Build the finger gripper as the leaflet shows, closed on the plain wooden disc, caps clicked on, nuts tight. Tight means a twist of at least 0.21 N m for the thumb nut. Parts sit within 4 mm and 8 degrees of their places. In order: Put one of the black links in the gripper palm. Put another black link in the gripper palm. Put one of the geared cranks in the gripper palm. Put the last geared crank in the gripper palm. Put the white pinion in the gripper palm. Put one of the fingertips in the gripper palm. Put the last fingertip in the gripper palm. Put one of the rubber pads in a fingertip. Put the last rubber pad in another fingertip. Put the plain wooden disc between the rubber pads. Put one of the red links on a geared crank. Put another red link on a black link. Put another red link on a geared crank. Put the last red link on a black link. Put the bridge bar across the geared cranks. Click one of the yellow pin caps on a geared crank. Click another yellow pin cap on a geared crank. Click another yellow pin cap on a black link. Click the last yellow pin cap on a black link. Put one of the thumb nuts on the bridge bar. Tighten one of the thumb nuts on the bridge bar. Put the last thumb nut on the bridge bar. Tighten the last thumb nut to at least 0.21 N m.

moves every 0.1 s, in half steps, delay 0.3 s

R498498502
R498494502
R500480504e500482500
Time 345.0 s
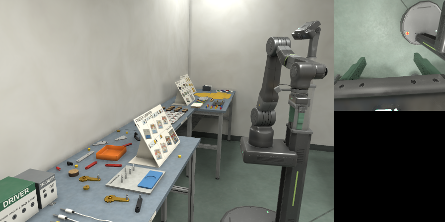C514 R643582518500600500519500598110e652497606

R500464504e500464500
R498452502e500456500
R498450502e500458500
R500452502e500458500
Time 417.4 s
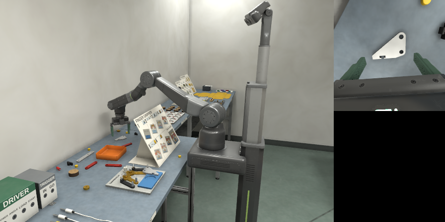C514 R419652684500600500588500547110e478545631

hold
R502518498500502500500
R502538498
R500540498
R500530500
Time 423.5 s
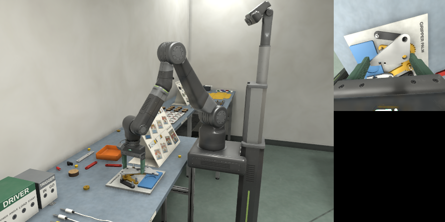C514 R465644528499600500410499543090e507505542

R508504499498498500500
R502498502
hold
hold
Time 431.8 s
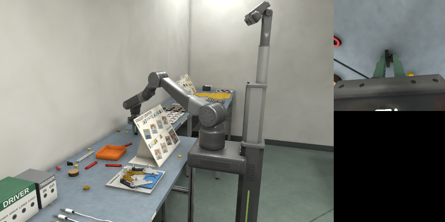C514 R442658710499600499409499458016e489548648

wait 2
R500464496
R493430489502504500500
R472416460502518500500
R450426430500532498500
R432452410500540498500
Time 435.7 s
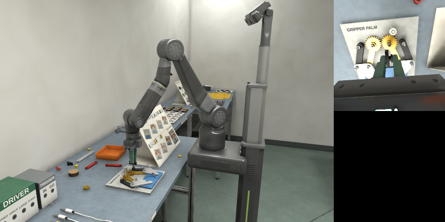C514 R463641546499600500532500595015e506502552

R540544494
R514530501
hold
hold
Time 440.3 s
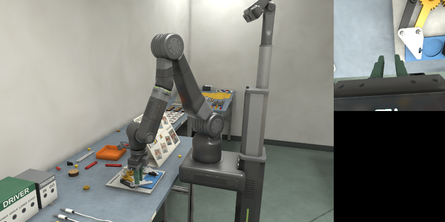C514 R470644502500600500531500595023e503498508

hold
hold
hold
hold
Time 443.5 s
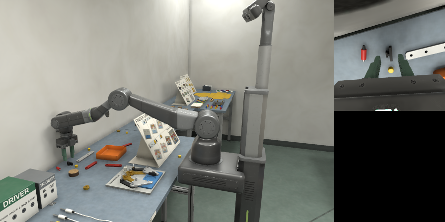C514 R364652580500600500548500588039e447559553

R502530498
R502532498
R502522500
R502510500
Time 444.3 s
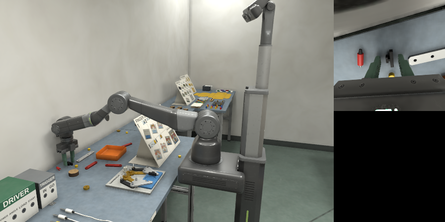C514 R364659580500600500548500588039e446564553

hold
hold
hold
hold
hold
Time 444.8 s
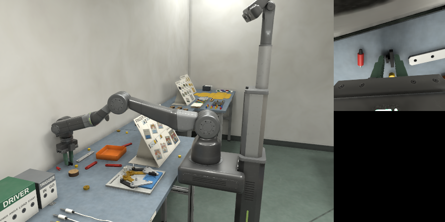C514 R364659580500600500548500588016e445564553

hold
hold
hold
R504498500
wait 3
R502462502
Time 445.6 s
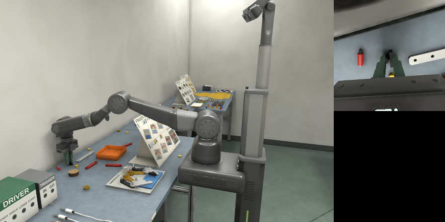C514 R364659580500600500548500588015e446564553

R502424502
R504400500
R504392500
R502380500
R502372500
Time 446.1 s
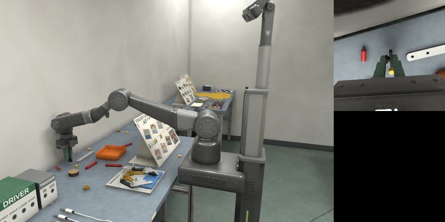C514 R364651580500600500548500588015e447559553

R502370500
R502370500
R502370500
R504372500
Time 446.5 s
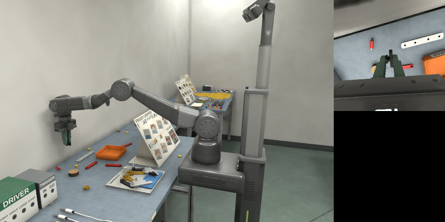C514 R364625580500600500548500588015e451546553

R506402499
R506454499
hold
hold
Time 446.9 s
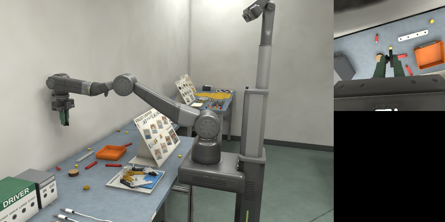C514 R364597580500600500548500588015e453542552

hold
hold
hold
hold
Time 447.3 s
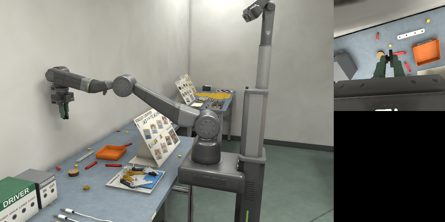C514 R364591580500600500548500588015e452543552

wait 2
B500496500
B500486500
B499472500
R507498507 B499458500
B499448500
B499443499
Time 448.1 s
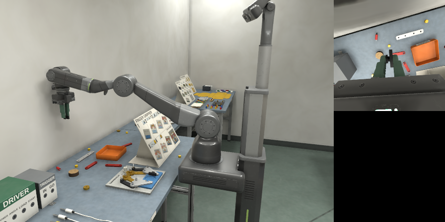C514 R365591581500600500548500588015e453543555

B499444499
B499448500
B499457500
B500468500
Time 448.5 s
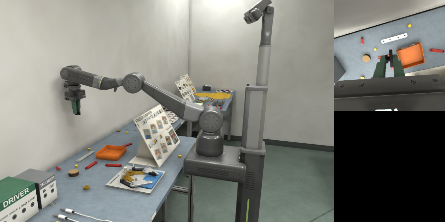C514 R374591606500600500548500587015e461543575

B500483500
hold
hold
hold
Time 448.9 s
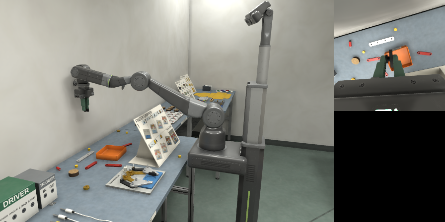C514 R379591622500600500548500588015e467543593

hold
hold
hold
hold
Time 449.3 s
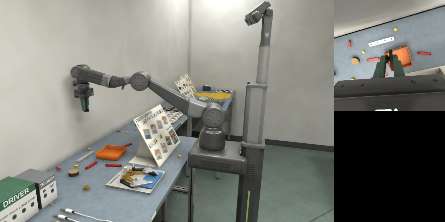C514 R379591621500600500548500588015e467543594

R517474486
R532454473500498500500
R550456455
R563478440500496500500
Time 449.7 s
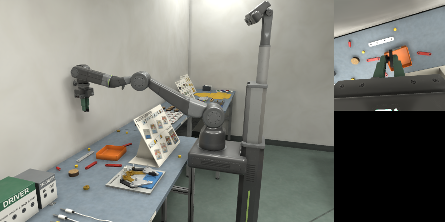C514 R380591622500600500548500588015e467543594

R574488431500496500500
R584494423500496500500
R589500418500496498500
R591502416500496498500
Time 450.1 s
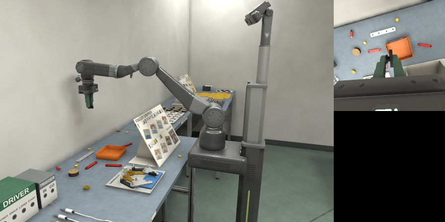C514 R391584611500600500546500589015e479523589

R591506416500494500500
R591508416498494500500
R591510416498496498500
R589514416500496498500
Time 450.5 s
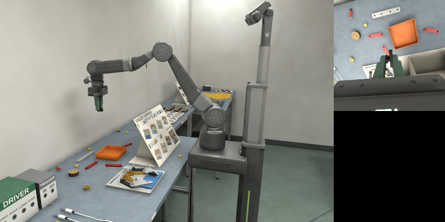C514 R410584592500600501543500590015e497504580

R589518416500496500500
R589522418500494500500
R587528420
R585534420498496498500
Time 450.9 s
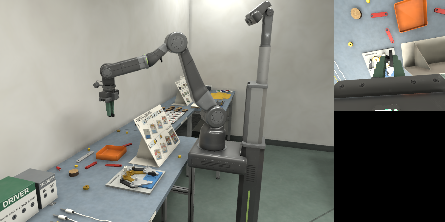C514 R429587574500600501540500592015e513493573

R585540420498496498500
R584546423498496500500
R580554427498496500500
R576562431500496500500
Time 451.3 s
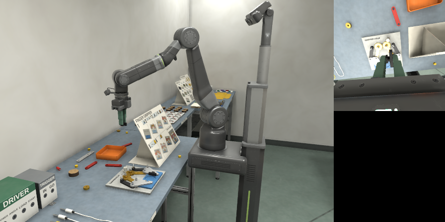C514 R448594555500600500537500593015e525488568

R571572434500496500500
R565584440498496500500
R556594449498496500500
R545602458
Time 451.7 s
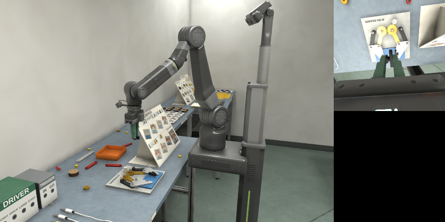C514 R465607539500600501534499594015e531487562

R535608469
R524610480498498500500
R515600487
R510578495
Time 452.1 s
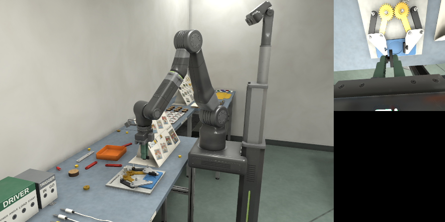C514 R476626529500600501532499595015e526492549

R504548500
R502520502
R500502502500500500500
hold
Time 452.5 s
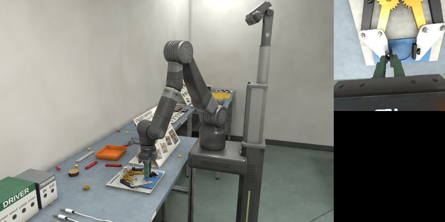C514 R480649525500600500531500595015e515504536

hold
hold
hold
R500500500
R498500502
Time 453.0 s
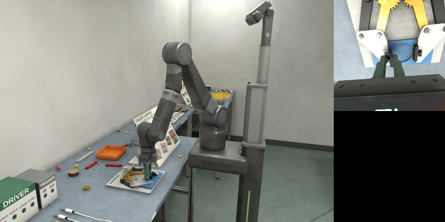C514 R479650526500600500531500595015e513506534

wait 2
R502498500
hold
R500500500
R500506500
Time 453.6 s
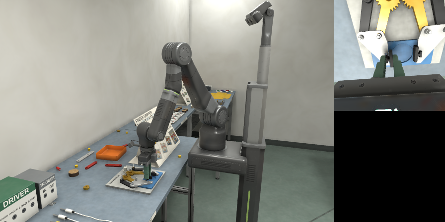C514 R479650526500600500531500595015e513506534

R500514500
R500518500500500500510
R500512502500500500508
R502510502
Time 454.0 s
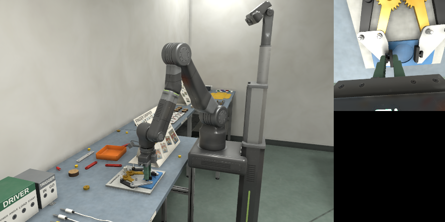C514 R479651525500600500531500595015e512506534

hold
hold
hold
R488472505500500500530
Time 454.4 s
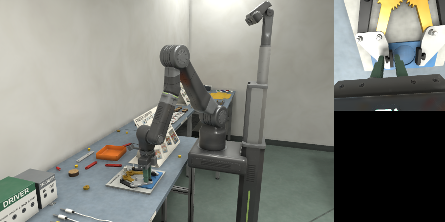C514 R479654525500600500531500595023e511509532

R469448509500498500540
R433454520498494500540
R400476529500490500537
R384490532500490500500
R382496532500490500500
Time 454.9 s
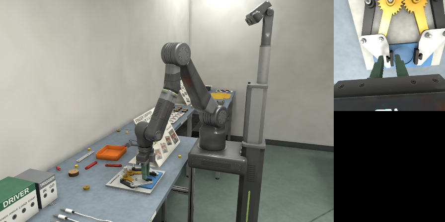C514 R477650526500600500531500595025e512505536

R383498534500490500500
R382500532500490502500
R382500532500490502500
R383498534500488502500
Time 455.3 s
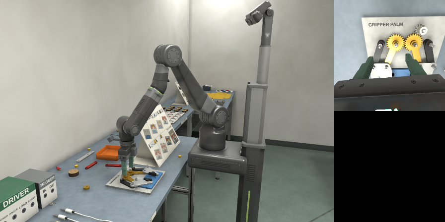C514 R452645532501600500523500597072e501509544

R383498534500490502500
R384498532500490502500
R384498532500490502500
R384500532500490500500
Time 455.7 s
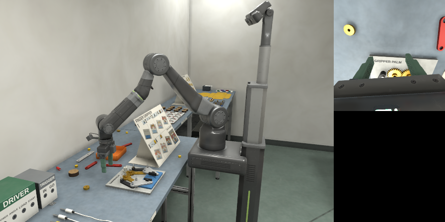C514 R425645539500600500515500599072e488519549

R386504532500490500500
R392510529500490502500
R422520523500492502500
R455526514
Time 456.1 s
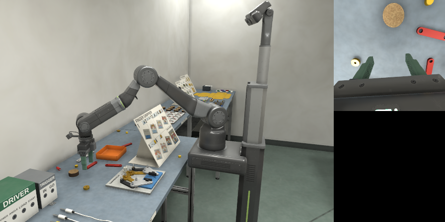C514 R402645546501600500508500600072e475535554

R480516506
hold
hold
hold
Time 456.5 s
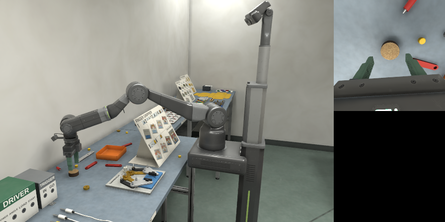C514 R381650551501600500502500600072e466554556

hold
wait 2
R504496500
hold
hold
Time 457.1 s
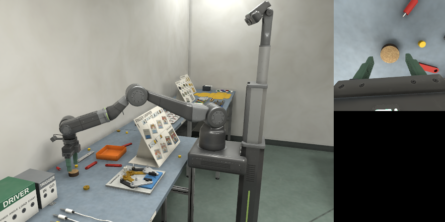C514 R380650552501600500502500600072e465555557

hold
R502520504
R504538504500498502500
R504540504
R504530502
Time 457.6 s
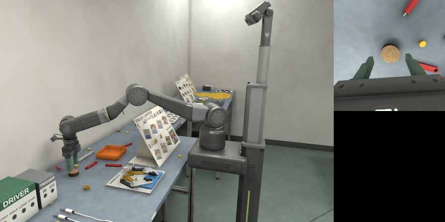C514 R380650551500600500502500600072e465555556

R502516502
hold
hold
R504498502500500500460
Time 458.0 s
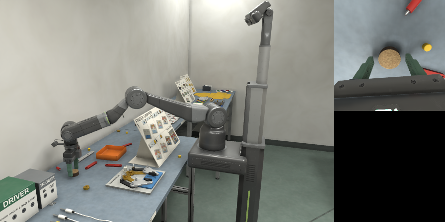C514 R381658552500600500501500600072e464559556

R504498502500500500460
R502498500500500500460
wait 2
R502498502500500500460
R502498502500500500490
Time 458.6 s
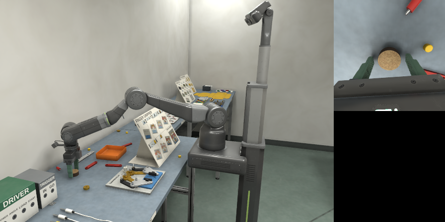C514 R381659552500600500501500600072e464559556

R502498502500500500490
R504498502500500500490
hold
hold
hold
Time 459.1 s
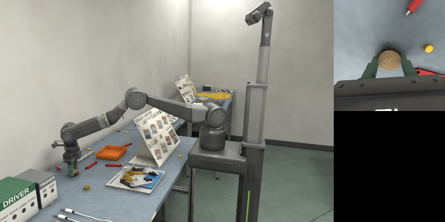C514 R380659552500600500501500600049e464560556

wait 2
R506464499
R518430498500496500500
R553420491498488500500
R593436486500478500500
R617460480500474500500
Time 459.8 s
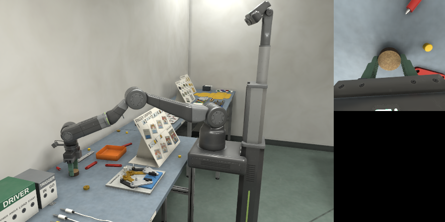C514 R381657552500600500501500600049e465557556

R626484477500472498500
R629498479500470498500
R629498479500470500500
R631498479500470500500
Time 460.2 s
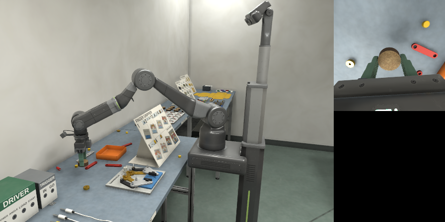C514 R398643549499600500487500599049e476533555

R631498479500470498500
R629498479500470498500
R629498479500470500500
R629498479500470500500
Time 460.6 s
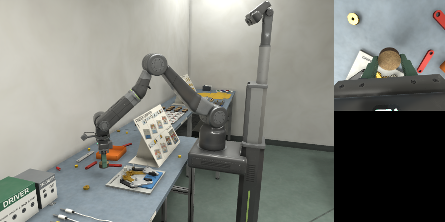C514 R426643544499600500465500594049e489516551

R629498479500470498500
R627502479500472498500
R619510482500472500500
R589522486500480500500
